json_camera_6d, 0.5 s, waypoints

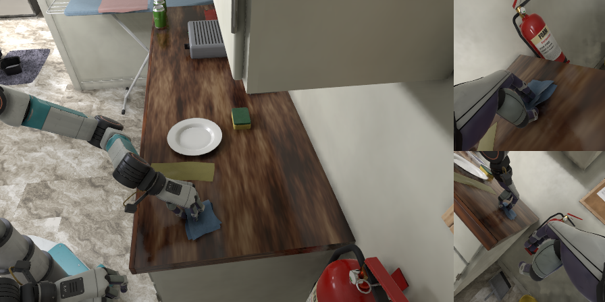R -259 316 691, 28 57 77, 87 -50 4, 32, tips 15 24 122, 23 71 123, 6 71 123, -9 32 78, -18 32 70. L -106 187 883, 19 67 71, -97 3 24, 19, tips 15 -31 121, 24 -65 123, 6 -64 123, -8 -31 78, -18 -33 70. Camera 785, 0 -69 -72
{"right": {"position": [-0.259, 0.316, 0.691], "rotation": [-0.409, -0.659, 0.632, 0.868, -0.495, 0.045], "gripper": 0.032, "thumb": [0.015, 0.024, 0.122], "index": [0.023, 0.071, 0.123], "middle": [0.006, 0.071, 0.123], "ring": [-0.009, 0.032, 0.078], "little": [-0.018, 0.032, 0.070]}, "left": {"position": [-0.106, 0.187, 0.883], "rotation": [-0.138, 0.739, -0.660, -0.972, 0.029, 0.235], "gripper": 0.019, "thumb": [0.015, -0.031, 0.121], "index": [0.024, -0.065, 0.123], "middle": [0.006, -0.064, 0.123], "ring": [-0.008, -0.031, 0.078], "little": [-0.018, -0.033, 0.070]}}

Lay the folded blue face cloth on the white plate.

{"right": {"position": [-0.259, 0.315, 0.690], "rotation": [-0.408, -0.660, 0.630, 0.869, -0.492, 0.048], "gripper": 0.033, "thumb": [0.015, 0.024, 0.122], "index": [0.024, 0.071, 0.123], "middle": [0.006, 0.071, 0.123], "ring": [-0.009, 0.032, 0.078], "little": [-0.018, 0.033, 0.071]}, "left": {"position": [-0.101, 0.189, 0.885], "rotation": [-0.138, 0.740, -0.658, -0.968, 0.041, 0.249], "gripper": 0.005, "thumb": [0.015, -0.036, 0.122], "index": [0.024, -0.058, 0.122], "middle": [0.006, -0.054, 0.123], "ring": [-0.008, -0.031, 0.078], "little": [-0.018, -0.033, 0.071]}}
